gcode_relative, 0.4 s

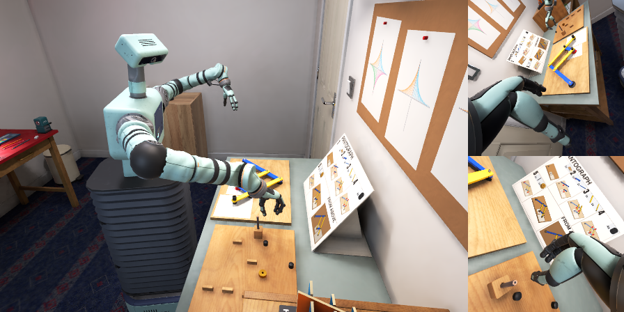R 504 -377 125, 0 0 -100, 98 22 0, 29, tips 12 18 105, 18 60 106, 3 60 105. L 420 369 273, 0 0 -100, -50 87 0, 81, tips 13 10 103, 18 -89 104, 3 -90 105. Base. Camera 348 -1105 734, 5 88 -46, 100 -8 -5

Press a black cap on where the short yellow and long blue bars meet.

T1 G91 G1 X-18.8 Y-34.0 Z-41.6 A0.1 B0.1 C-0.6 S29.3
T2 G91 G1 X0.0 Y-0.3 Z0.1
